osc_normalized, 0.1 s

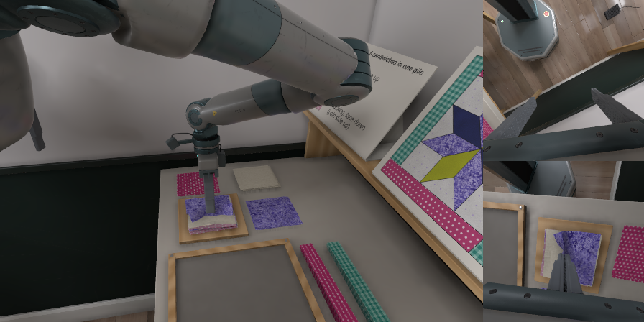R 441 -255 46, -14 -5 -99, 94 30 -15, 2. L 443 277 193, 0 0 -100, 0 100 0, 128. Base. Camera -222 -438 598, 85 13 -51, 15 -99 1

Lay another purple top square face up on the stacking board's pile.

[-0.010, -0.002, -0.001, 0.013, -0.045, 0.000, 0.92, 0.000, 0.000, 0.000, 0.000, 0.000, 0.000, -1.00, 0.000, 0.000, 0.000]
